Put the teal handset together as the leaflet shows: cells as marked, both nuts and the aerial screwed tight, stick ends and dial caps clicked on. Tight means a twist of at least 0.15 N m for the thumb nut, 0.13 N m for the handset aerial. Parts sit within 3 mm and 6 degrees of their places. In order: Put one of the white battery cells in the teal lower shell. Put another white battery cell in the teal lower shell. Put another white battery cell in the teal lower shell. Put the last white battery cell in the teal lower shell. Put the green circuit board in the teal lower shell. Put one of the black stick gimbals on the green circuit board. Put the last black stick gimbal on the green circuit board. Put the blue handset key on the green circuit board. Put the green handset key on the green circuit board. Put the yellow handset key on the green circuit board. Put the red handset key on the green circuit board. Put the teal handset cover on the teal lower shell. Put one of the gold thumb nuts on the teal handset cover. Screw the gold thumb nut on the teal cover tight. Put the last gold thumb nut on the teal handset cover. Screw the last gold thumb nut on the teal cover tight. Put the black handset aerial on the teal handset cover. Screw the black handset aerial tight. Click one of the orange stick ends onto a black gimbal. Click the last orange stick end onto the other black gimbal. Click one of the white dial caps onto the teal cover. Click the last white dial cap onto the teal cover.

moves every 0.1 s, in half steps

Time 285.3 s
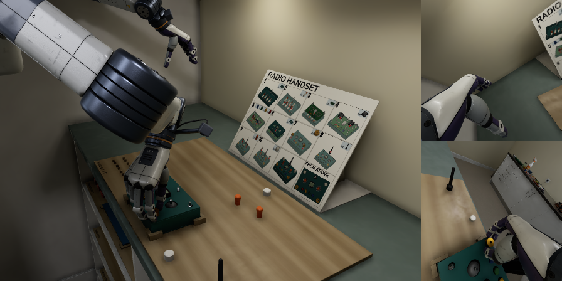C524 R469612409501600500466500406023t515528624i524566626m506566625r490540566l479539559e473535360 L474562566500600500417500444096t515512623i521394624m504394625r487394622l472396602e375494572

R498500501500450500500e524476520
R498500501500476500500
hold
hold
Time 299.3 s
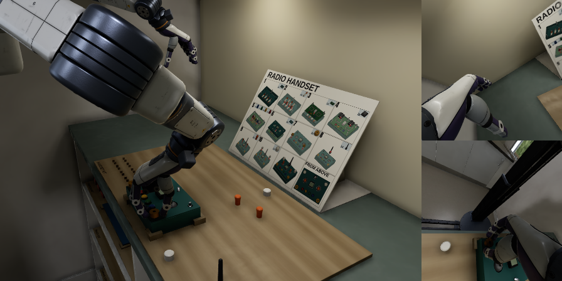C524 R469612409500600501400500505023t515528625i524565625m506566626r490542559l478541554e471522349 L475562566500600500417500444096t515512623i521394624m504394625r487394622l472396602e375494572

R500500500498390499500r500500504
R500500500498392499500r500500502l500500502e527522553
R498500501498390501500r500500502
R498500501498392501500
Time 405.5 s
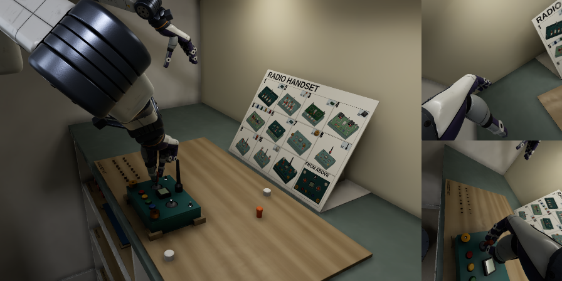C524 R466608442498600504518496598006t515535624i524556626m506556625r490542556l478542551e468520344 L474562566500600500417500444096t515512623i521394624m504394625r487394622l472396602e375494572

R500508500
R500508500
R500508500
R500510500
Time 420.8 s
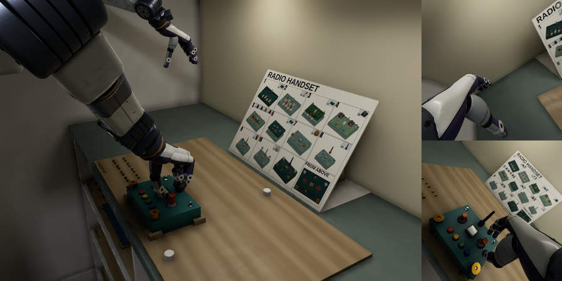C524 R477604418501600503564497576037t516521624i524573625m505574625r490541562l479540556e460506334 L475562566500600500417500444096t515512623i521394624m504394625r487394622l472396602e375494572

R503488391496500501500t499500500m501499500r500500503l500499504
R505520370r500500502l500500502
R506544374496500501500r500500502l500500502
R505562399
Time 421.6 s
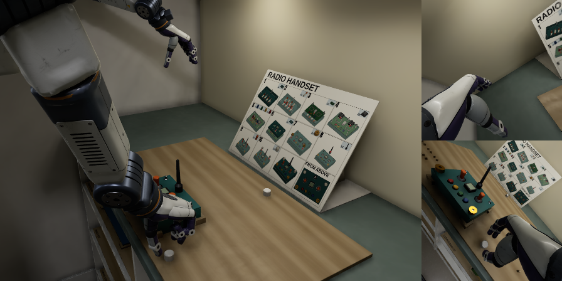C524 R479617388500600500564500577036t515521624i524572625m506573625r490540566l479539560e456497330 L475562566500600500417500444096t515512623i521394624m504394625r487394622l472396602e375494572

R500510500
hold
hold
hold
R498512501t500504500i500495500m500495500
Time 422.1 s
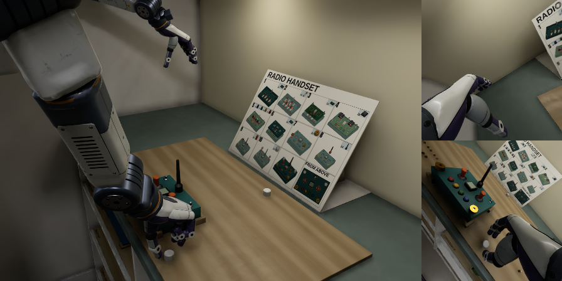C524 R479618388500600500564500576036t515521624i524572625m506573625r490540566l479539560e456498331 L474562566500600500417500444096t515512623i521394624m504394625r487394622l472396602e375494572

R498522501500502500500
R498526501t500504500i500495500m500495500
R501520502t500504500i500495500m500495500
R500512500i500495500m500495500
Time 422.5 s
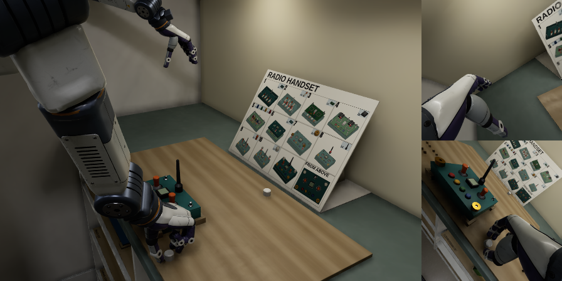C524 R478622389500600500565500576027t515525624i524567625m506567625r490540566l479539560e458502331 L474562566500600500417500444096t515512623i521394624m504394625r487394622l472396602e375494572

Rt500504500i500495500m500495500
Rt500504500i500495500m500495500
Rt500504500i500495500m500495500
Rt500504500i500495500m500495500
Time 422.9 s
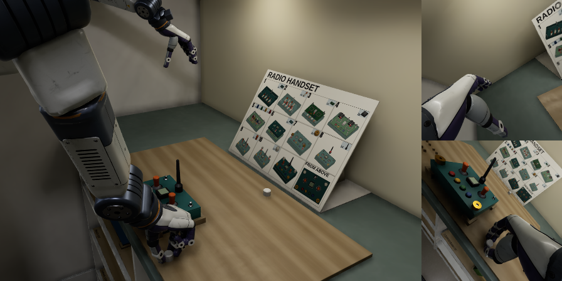C524 R478623389500600500565500576016t515530624i524560626m506560626r490540566l479539560e458502331 L474562566500600500417500444096t515512623i521394624m504394625r487394622l472396602e375494572

Rt500501500i500499500m500499500
Rt500505499i499498499m500498499r500500499l500500499
Rt501510497i499496498m500496497r500500497l500500497
Rt501512496i499495498m500495497l501500497
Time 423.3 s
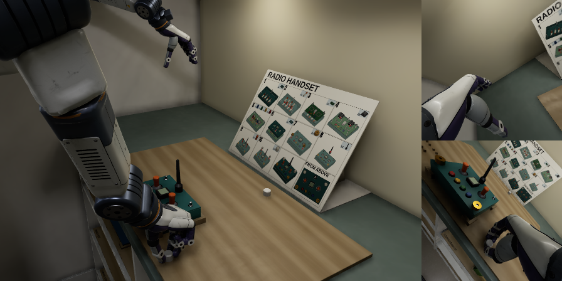C524 R478623389500600500565500576013t515531624i524559625m506559625r490540564l478539558e458502331 L474562566500600500417500444096t515512623i521394624m504394625r487394622l472396602e375494572

R501490502r500500497
R501472502t500511497i499494498m499494498r500500497l501501498
R507446519i499493498l501500498
R519424546r500500497l500500498
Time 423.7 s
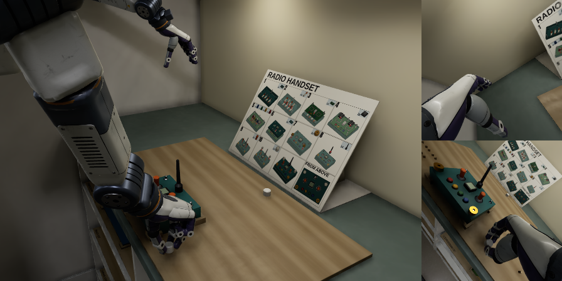C524 R479616391500600500565500576012t515531624i524559625m506559625r490540561l479540555e457499331 L475562566500600500417500444096t515512623i521394624m504394625r487394622l472396602e375494572

R530418577t501511497r500500497l500500498
R538434599
R541456609r500501498l500501498
R541480609
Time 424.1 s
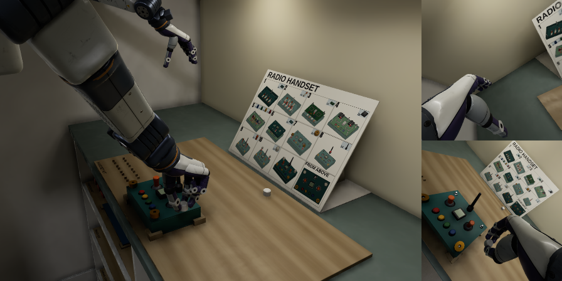C524 R486605409500600500565500576012t515531624i524558625m506558625r490540558l479540553e458498331 L474562566500600500417500444096t515512623i521394624m504394625r487394622l472396602e375494572

R536498598e519586522
R527512573r499501499l500501499e514578519
R513520540
R508514514502500499500
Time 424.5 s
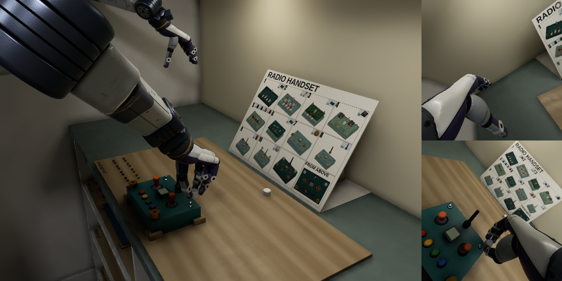C524 R491607421500600499565501576012t515531624i524558625m506558625r490541557l478541552e461512335 L475562566500600500417500444096t515512623i521394624m504394625r487394622l472396602e375494572

R501510504r500501499l500501499
R500506500
R500504500
hold
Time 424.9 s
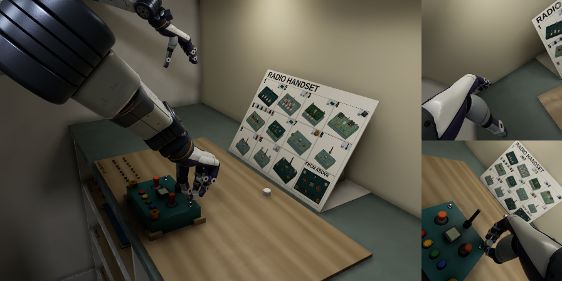C524 R491608421500600500565500576012t515531624i524558625m506558625r490542556l478542551e461513335 L475562566500600500417500444096t515512623i521394624m504394625r487394622l472396602e375494572

R500502500
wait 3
R499502498
R496504499
R491506498
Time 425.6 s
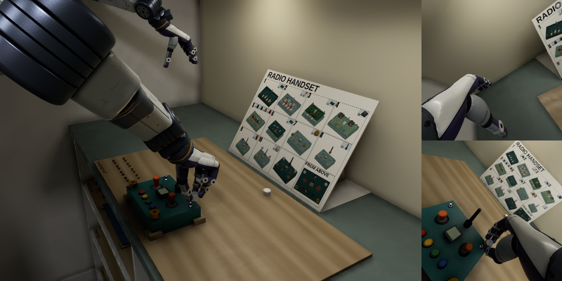C524 R490609421500600500565500576012t515531624i524558625m506558625r490542556l478542551e461513335 L474562566500600500417500444096t515512623i521394624m504394625r487394622l472396602e375494572

R489506499
R489506497502500499500
R489506499
R494506500
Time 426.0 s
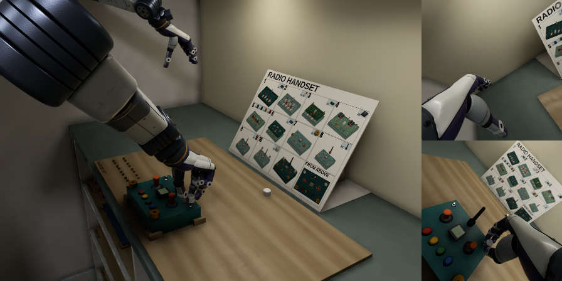C524 R488610421500600501565499576012t515531624i524558625m506558625r490542556l478542551e460514335 L474562566500600500417500444096t515512623i521394624m504394625r487394622l472396602e375494572

R498508501
R500510500
R500512500
R500512500
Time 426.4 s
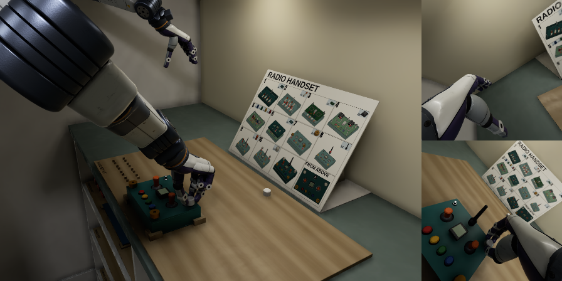C524 R488612421500600501565499576012t515531624i524558625m506558625r490542556l478542551e460515335 L474562566500600500417500444096t515512623i521394624m504394625r487394622l472396602e375494572

R500510500
hold
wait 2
R500504500t501516495i498492497m500493497r500501500
R500506500t502521493i498489496m500491496
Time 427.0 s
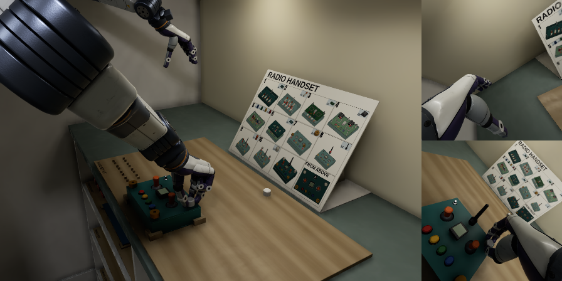C524 R488612421500600501565499576012t515531624i524558625m506558625r490542556l478542551e460516336 L474562566500600500417500444096t515512623i521394624m504394625r487394622l472396602e375494572

R500508500
R499512498m500491496
R500516500i497490496
R500520500
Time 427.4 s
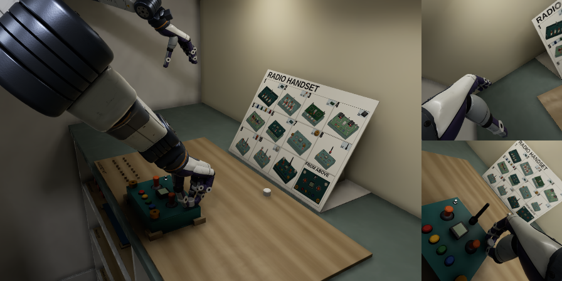C524 R488613421500600501565499576010t515532624i524557625m506558625r490543556l478542551e460517336 L474562566500600500417500444096t515512623i521394624m504394625r487394622l472396602e375494572

R502500499500500500500
hold
R502502499
hold
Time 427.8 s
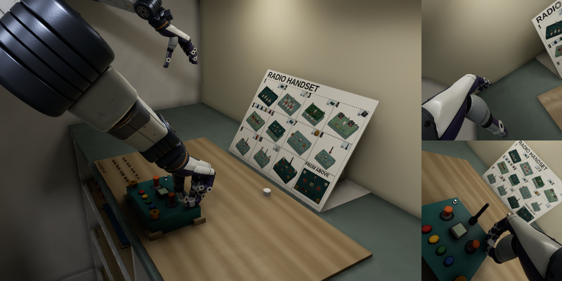C524 R488613421500600502565499576010t515532624i523557625m506557625r490543556l478542551e460516336 L475563566500600500417500444096t515512623i521394624m504394625r487394622l472396602e375494572

hold
hold
R498500499
R500496500
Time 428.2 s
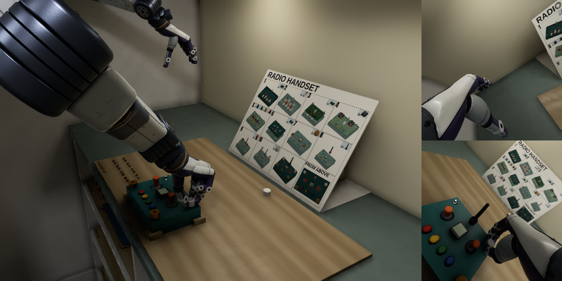C524 R488613421500600502565499576010t515532624i523557625m506557625r490543556l478542551e460516336 L474562566500600500417500444096t515512623i521394624m504394625r487394622l472396602e375494572

hold
hold
hold
R500498500
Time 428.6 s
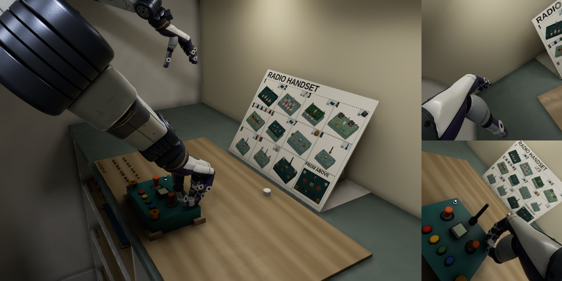C524 R488613421500600502565499576010t515532624i523558625m506557625r490543556l478542551e460516336 L474562566500600500417500444096t515512623i521394624m504394625r487394622l472396602e375494572

R500496500
hold
hold
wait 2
R500498500
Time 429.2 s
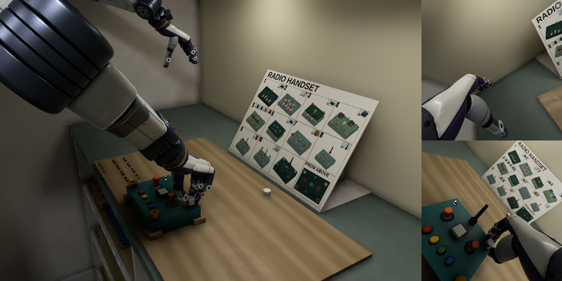C524 R488612421500600501565499576010t515532624i523558625m506557625r490543556l478542551e460516335 L474562566500600500417500444096t515512623i521394624m504394625r487394622l472396602e375494572

hold
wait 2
R500498500
R500496500t501520493m500491496
hold
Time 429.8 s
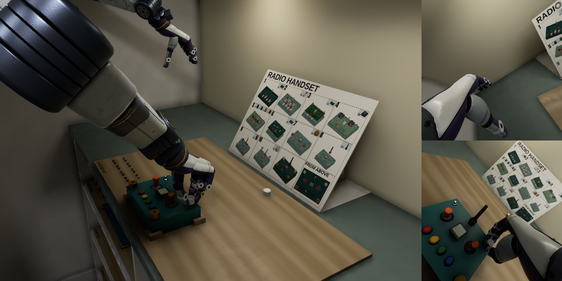C524 R488611421500600501565499576010t515532624i523558625m506557625r490543556l478542551e460515335 L474562566500600500417500444096t515512623i521394624m504394625r487394622l472396602e375494572

hold
hold
R500494500
R502486499
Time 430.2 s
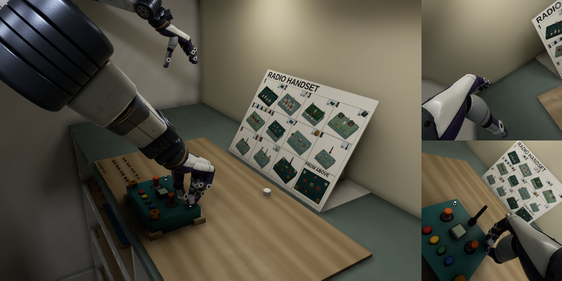C524 R488611421500600501565499576010t514532624i523557625m506558625r490543556l478542551e460515335 L474562566500600500417500444096t515512623i521394624m504394625r487394622l472396602e375494572

R510486499
R517490501
R515494500
hold
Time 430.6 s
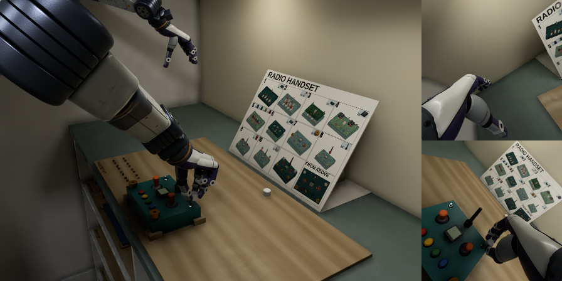C524 R490609421500600502565499576010t514532624i523557625m506558625r490543556l478542551e460513335 L474562566500600500417500444096t515512623i521394624m504394625r487394622l472396602e375494572

R502498499
R500498500
hold
hold
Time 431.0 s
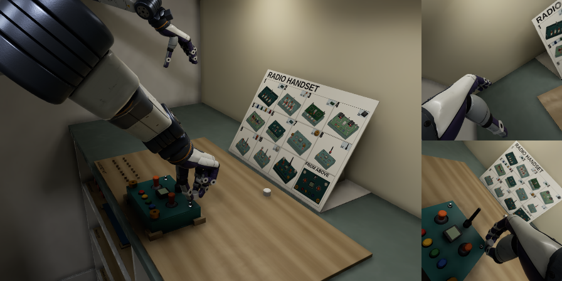C524 R491608421500600501565499576010t514532624i523557625m506558625r490543556l478542551e460513335 L474562566500600500417500444096t515512623i521394624m504394625r487394622l472396602e375494572

hold
R499502502496500501500
R495504504488500501500
R489506505480500502500
R487506506477498500500
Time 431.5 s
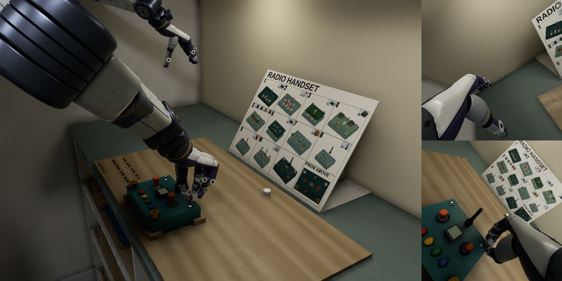C524 R490609421500600495565504576010t514532624i523557625m506558625r490543556l478542551e461515336 L474562566500600500417500444096t515512623i521394624m504394625r487394622l472396602e375494572

R488506508477498500500
R491508505480500502500
R495508504488500501500t502520493i499491497m499490495
R498508501
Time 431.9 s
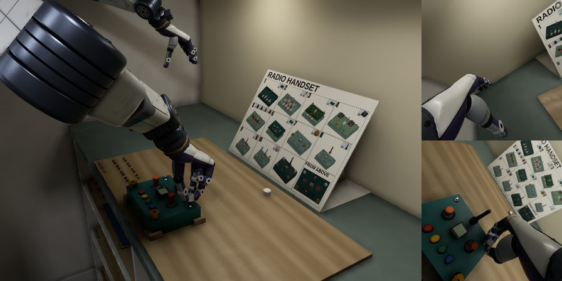C524 R488610422499598482564514575010t514532624i524558625m506558625r490543556l478542551e462520339 L474562566500600500417500444096t515512623i521394624m504394625r487394622l472396602e375494572

R499508498
R499510498
R500512500t502518494m500491496
R500512500t501514496i498493498m500493497
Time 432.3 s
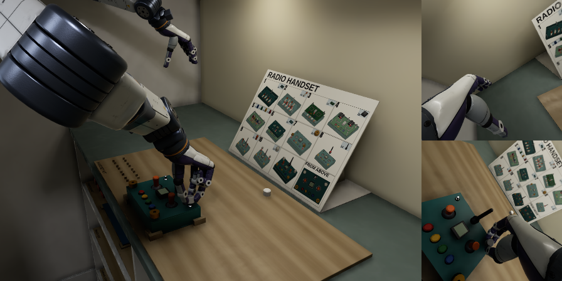C524 R488612421499598482564514575010t514533624i525557625m505557625r490543556l478542551e462521339 L474562566500600500417500444096t515512623i521394624m504394625r487394622l472396602e375494572

Rt502517494i498492497m500492496
Rt502515496i498493498m500493497
R500500500t502517494i498493497m500492496
hold
